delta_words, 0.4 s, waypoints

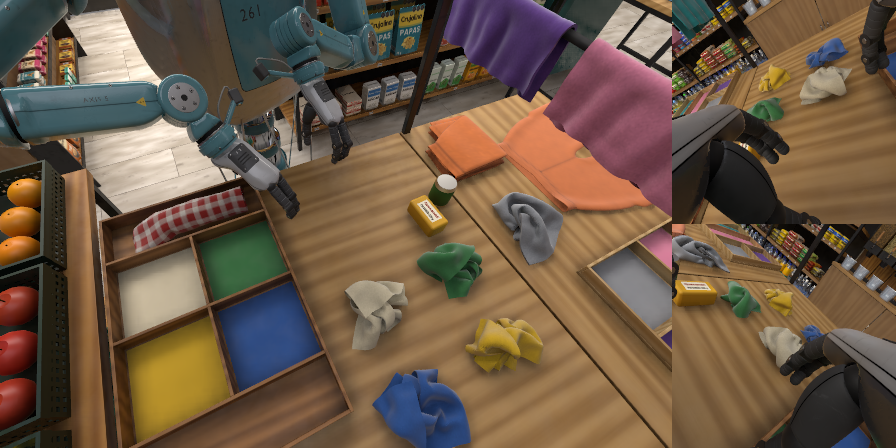R -99 478 360, 18 98 8, 76 -9 -64, 80, tips 15 -1 124, 21 94 126, 4 94 126. L -12 476 498, -7 98 -17, -77 6 64, 69, tips 15 -5 124, 21 -89 125, 4 -89 125. Base. Camera 1379, 3 85 53, 100 -4 0

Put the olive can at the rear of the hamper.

R left 1 up 1 away 1 tipaway 0 close 1t500500500i500500500m500500500 L near 1 tipaway 0 open 1t500501500i500500500 B507509568
